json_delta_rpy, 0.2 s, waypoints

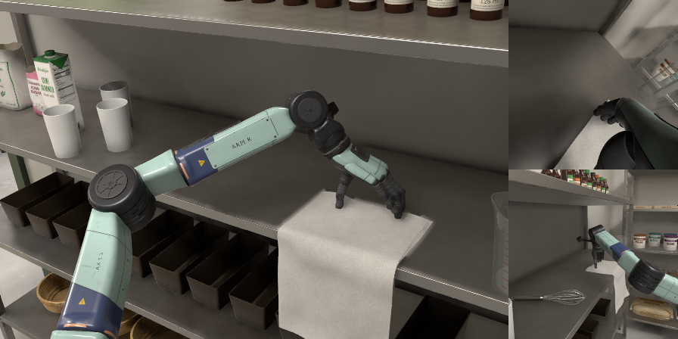R 597 304 15, 1 -2 -100, 89 -46 2, 96, tips 13 -10 122, 21 106 124, 2 107 125, -13 107 121, -28 103 103. Camera 245 -662 640, 12 88 -46, 98 -17 -8

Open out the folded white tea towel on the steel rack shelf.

{"arm": {"position": {"x": 43.6, "y": 49.9, "z": -6.0}, "rotation": {"roll": 0.7, "pitch": 0.1, "yaw": 0.2}, "thumb": {"thumb_x": 5.1, "thumb_y": 2.2, "thumb_z": 1.0}, "index": {"index_x": 0.1, "index_y": 0.1, "index_z": 0.0}, "middle": {"middle_x": 3.0, "middle_y": -1.2, "middle_z": 0.9}, "ring": {"ring_x": 0.0, "ring_y": -0.5, "ring_z": 0.1}, "little": {"little_x": 0.0, "little_y": 0.9, "little_z": -0.6}}}
